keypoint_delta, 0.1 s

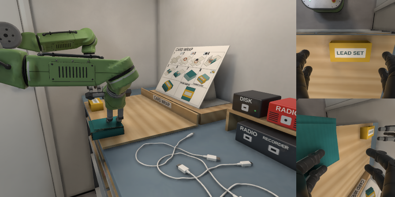R -148 212 653, -30 61 73, -23 -79 57, 80, tips 19 -48 147, 18 48 146, -18 48 146, -18 -48 146. L -286 194 899, 1 100 -1, -39 1 92, 126, tips 18 78 144, 18 -78 145, -18 -78 145, -18 78 144. Base. Camera 308, -1 27 96, 100 3 0

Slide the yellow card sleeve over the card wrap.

R500501500501503499499496504t500498499i500500500m500499500r500499500 L501499515498499500498501500i500500500m500500500r500500500 B500500500
